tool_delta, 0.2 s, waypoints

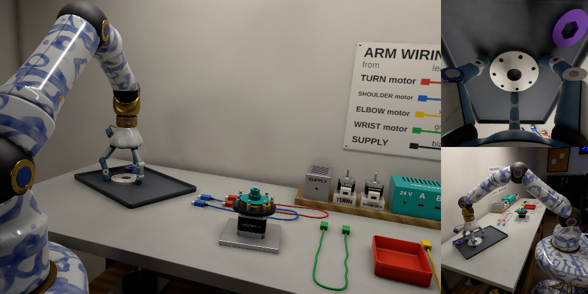R -258 328 1031, 0 100 0, 95 0 32, 95, tips 0 -56 147, 48 28 146, -48 28 146. Base. Camera 346, 1 21 98, 100 -6 0

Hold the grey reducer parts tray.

R500500502500500500490t500506500i496497500m505497500
